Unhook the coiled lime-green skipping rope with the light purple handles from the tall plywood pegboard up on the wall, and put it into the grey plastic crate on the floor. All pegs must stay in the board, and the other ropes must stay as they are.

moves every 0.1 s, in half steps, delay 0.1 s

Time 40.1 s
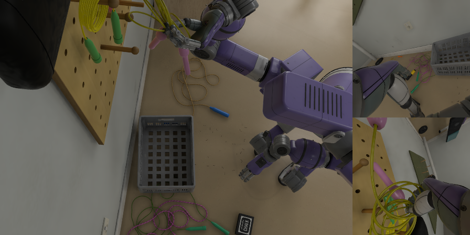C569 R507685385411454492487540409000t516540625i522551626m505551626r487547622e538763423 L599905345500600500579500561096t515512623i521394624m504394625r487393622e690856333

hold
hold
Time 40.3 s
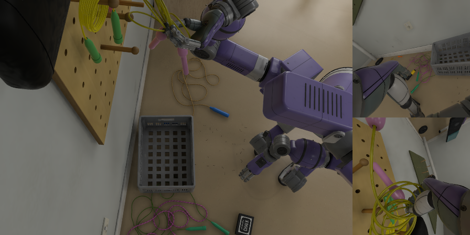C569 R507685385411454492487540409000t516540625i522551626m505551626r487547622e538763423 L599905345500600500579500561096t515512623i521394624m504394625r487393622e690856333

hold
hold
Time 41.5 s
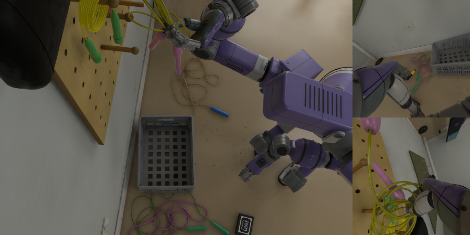C569 R507685385411454492487540409000t516540625i522551626m505551626r487547622e538763423 L599905345500600500579500561096t515512623i521394624m504394625r487393622e690856333

hold
hold
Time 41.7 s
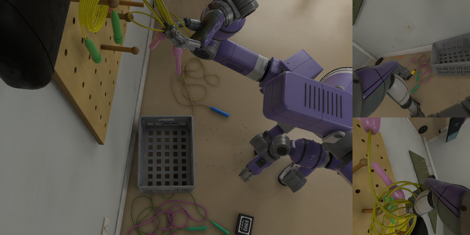C569 R507685385411454492487540409000t516540625i522551626m505551626r487547622e538763423 L599905345500600500579500561096t515512623i521394624m504394625r487393622e690856333

hold
hold
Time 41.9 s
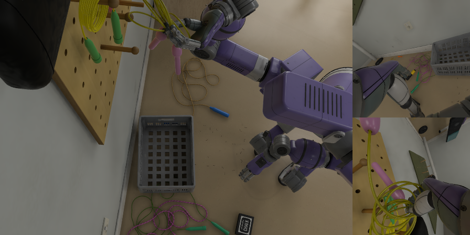C569 R507685385411454492487540409000t516540625i522551626m505551626r487547622e538763423 L599905345500600500579500561096t515512623i521394624m504394625r487393622e690856333

R501514491497500501500
R504532482496500500500
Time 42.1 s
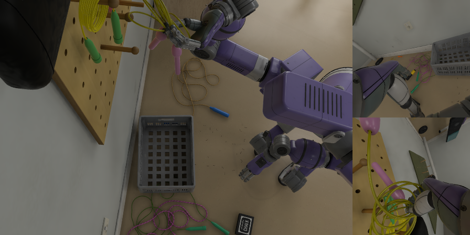C569 R507685384411454492487540409000t516540625i522551626m505551626r487547622e538763423 L599905345500600500579500561096t515512623i521394624m504394625r487393622e690856333

R503552476487502494500
R500566477481506488500 L499498497
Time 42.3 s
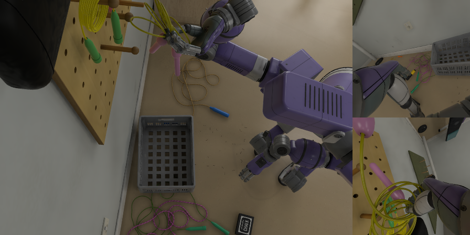C569 R507692381411455495487536408000t516540625i522551626m505551626r487547622e538769425 L599905345500600500579500561096t515512623i521394624m504394625r487393622e690856333

R498580473476508482500 L499492487
R496588472472510480500 L497484475
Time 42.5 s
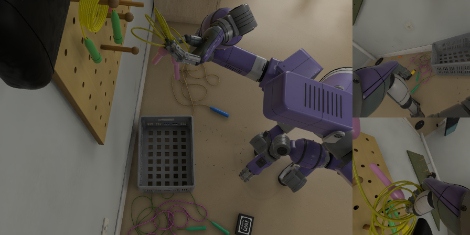C569 R507700379408461502486529405000t516540625i522551626m505551626r487547622e537774426 L599904344500600500580500561096t515512623i521394624m504394625r487393622e690856333

R496592469471512479500 L497472460
R496590472472512478500 L498466447
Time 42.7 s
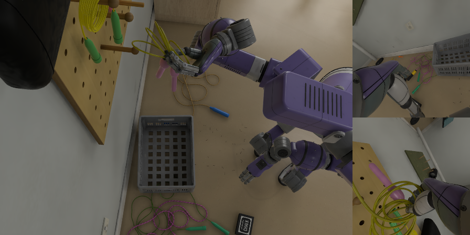C569 R507708377406466507485522404000t516540625i522551626m505551626r487547622e537777427 L599902341500600500580500561096t515512623i521394624m504394625r487393622e691856332

R495588474473512476500 L505464439
R496586476474512474500 L515468439
